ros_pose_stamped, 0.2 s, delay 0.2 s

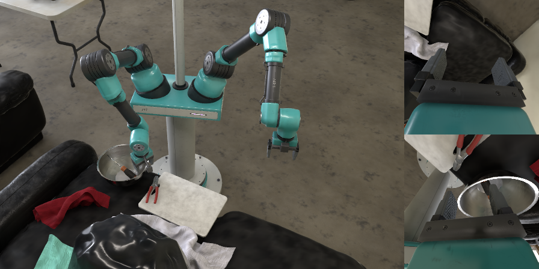R 448 -108 684, -13 -2 -99, 69 -72 -8, 66. L 527 517 928, 0 0 -100, 0 100 0, 94. Camera 1647 305 2057, -72 -8 -69, -12 99 1
right_pose: {position: {x: 0.4481, y: -0.1076, z: 0.6845}, orientation: {x: -0.924, y: -0.377, z: 0.066, w: 0.015}}
right_gripper: {position: 0.0665}
left_pose: {position: {x: 0.5271, y: 0.5172, z: 0.9276}, orientation: {x: 0.000, y: -1.000, z: 0.000, w: 0.000}}
left_gripper: {position: 0.0940}

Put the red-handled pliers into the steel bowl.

right_pose: {position: {x: 0.4862, y: -0.0463, z: 0.6640}, orientation: {x: -0.995, y: -0.082, z: 0.053, w: -0.009}}
left_pose: {position: {x: 0.5271, y: 0.5174, z: 0.9275}, orientation: {x: 0.000, y: -1.000, z: 0.000, w: 0.000}}
